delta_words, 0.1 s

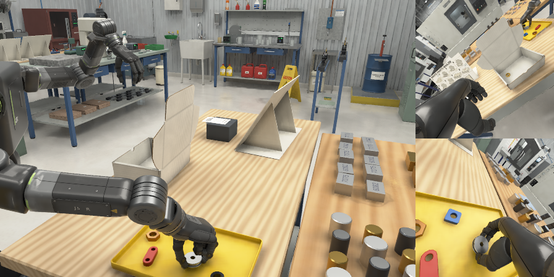R -26 518 587, 0 100 0, 85 0 53, 30, tips 15 23 124, 24 70 125, 7 67 125, -10 41 58, -21 40 52. L -319 255 1306, 0 100 0, -92 0 40, 50, tips 14 -14 124, 21 -79 125, 4 -79 125, -12 -80 121, -27 -82 109. Base. Camera 538, 0 36 93, 100 -1 0

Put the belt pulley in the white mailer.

R right 0 close 15t502516497i499490498m500495498r499501499l500500500 L right 0 tipaway 0 open 1t500500500i500500500m500500500r500500500l500500500 B500500500
